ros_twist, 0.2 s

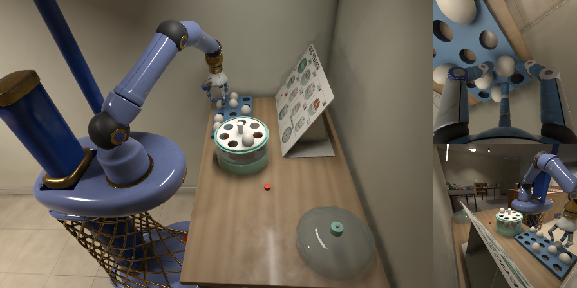R 279 529 67, 0 0 -100, -49 87 0, 45, tips 0 -31 146, 26 15 146, -26 15 146. Base. Camera 518 -543 780, -20 72 -67, 98 15 -13

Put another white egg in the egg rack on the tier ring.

twist: {linear: {x: 0.000, y: 0.000, z: -0.056}, angular: {x: 0.00, y: 0.00, z: 0.00}}
gripper: {position: 0.045}
thumb: {thumb_x: 0.000, thumb_y: 0.000, thumb_z: 0.000}
index: {index_x: 0.000, index_y: 0.000, index_z: 0.000}
middle: {middle_x: 0.000, middle_y: 0.000, middle_z: 0.000}
cmd_vel: {linear: {x: 0.000, y: 0.000}, angular: {z: 0.00}}
